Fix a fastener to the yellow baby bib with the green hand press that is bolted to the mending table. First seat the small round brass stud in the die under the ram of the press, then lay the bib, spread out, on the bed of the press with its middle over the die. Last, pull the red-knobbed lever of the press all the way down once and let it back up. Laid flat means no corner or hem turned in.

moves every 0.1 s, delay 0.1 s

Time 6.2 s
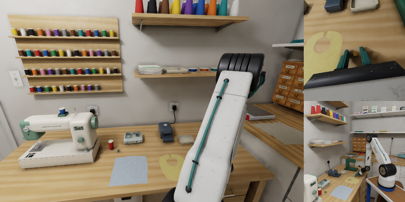C520 R562657412477564573595500530032

hold
hold
hold
hold
hold
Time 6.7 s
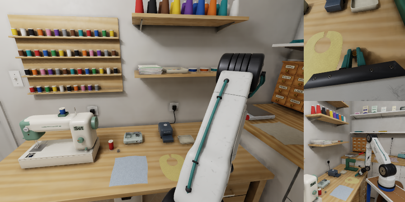C520 R562657412477564573595500530015

R501502501499500500495
hold
hold
R501491500
R503479501500501500500
R512473506500502499500
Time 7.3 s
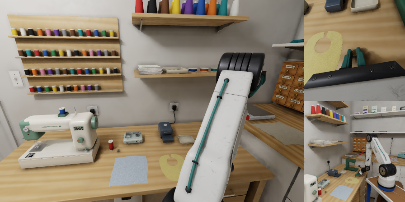C520 R562654412477564573595500530015

R523474512499503500500
R534480519499505500500
R541488524499506499500
R545493525499506500500
R547496522499505500500
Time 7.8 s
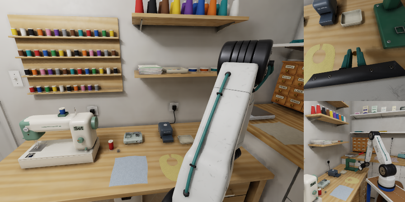C520 R576644420483565574597500523015

R548499519499505499500
R547501517500504499500
R546502515500503500500
R542503512499503500500
R532503509499503499500
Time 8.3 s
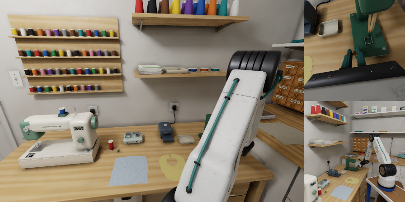C520 R605644431488567574599501515015

R521502506
R511501502
hold
hold
hold
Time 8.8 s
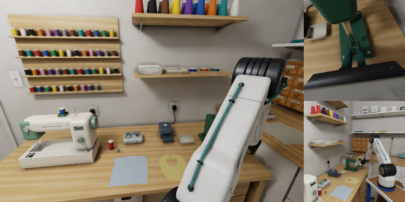C520 R613645433491567573599500513015

hold
R499502504504500501500
R499504507507500501500
R499505508508500501500
R499504508508500501500
R499504509508500501500
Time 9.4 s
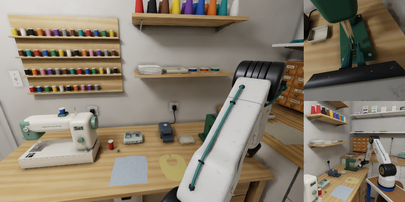C520 R612647436490561579599500513015

R499504509508500501500
R499503509507500501500
R499502510505500501500
R498502509503500500500
R499503507
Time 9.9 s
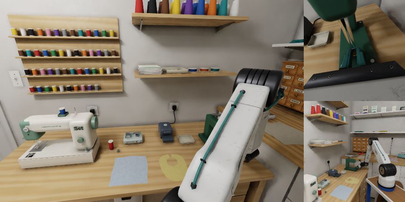C520 R612648441488550586599500513015

R500501504501500500500
R500500501500500500515
R500500500500500500511
hold
hold
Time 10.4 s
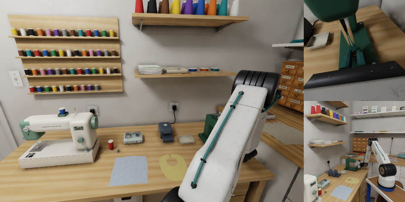C520 R611649443488549587599500513015

hold
hold
hold
hold
R501497489
R503492478498500500500
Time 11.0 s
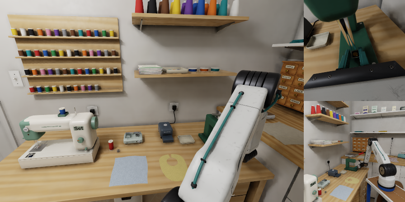C520 R611649443488549587599500513026

R504485468494500499500
R502481463490501499540
R495481467491507501540
R487485476495512503540
R482490485498515503540
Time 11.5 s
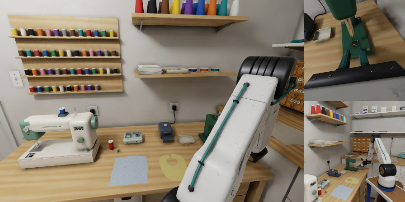C520 R611641426494558581600502506026

R479494491500516503535
R477496493501516502500
R477497492501517501500
R475497491499517501500
R474497491498516501500
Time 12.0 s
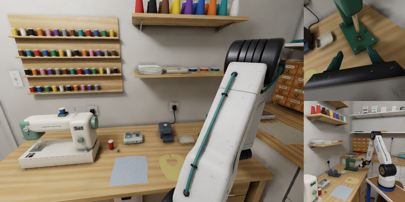C520 R599638420518559579596506474072

R473499490497516500500
R472500489497517500500
R470500488496517501500
R469501488495516501500
R468502488494516501500
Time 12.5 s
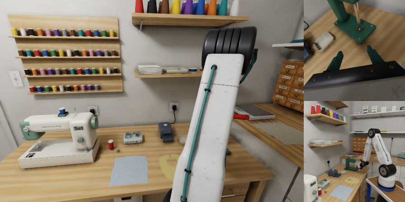C520 R585637414538563568585504448072

R468504487494516502500
R468505487494515503500
R469506487494515504500
R469506487495515506500
R470507488495515507500
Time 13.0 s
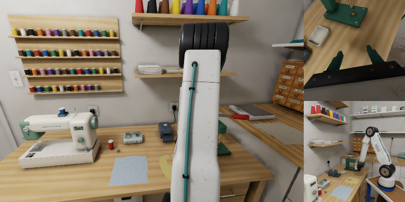C520 R567639407552571546566500425072

R471507489495515507500
R472508490495515508500
R474508490496514509500
R475508490496514509500
R476508490496514509500
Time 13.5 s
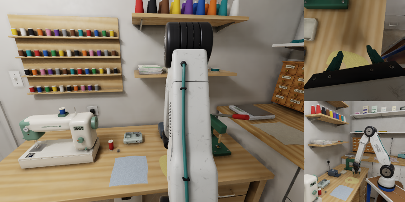C520 R549644401551583523540501408072

R476509491497514509500
R477508492498513509500
R479507493498512509500
R485506494498509507500
R490504496498506505500
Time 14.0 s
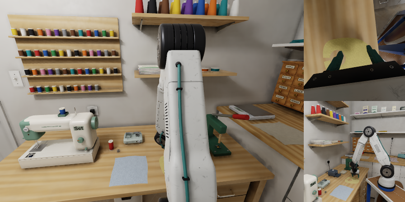C520 R536648396540591507516501401072

R495502498
hold
hold
hold
hold
R500511500500501500500
